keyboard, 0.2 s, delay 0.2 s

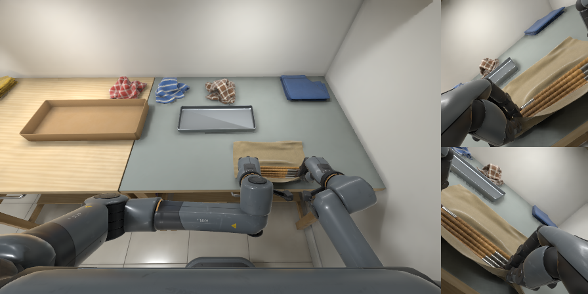R 288 591 299, 0 99 17, 0 -17 99, 0, tips 16 41 124, 24 52 125, 6 49 125, -14 42 56. L 100 591 300, 0 99 16, 0 16 -99, 0, tips 18 -46 121, 24 -58 124, 6 -51 122, -14 -43 56. Base. Head 0 54. Camera 629, 0 81 58, 100 0 0

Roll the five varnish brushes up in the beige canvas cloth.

R> d1 r3 w4 k2 L> r3 w5 k2
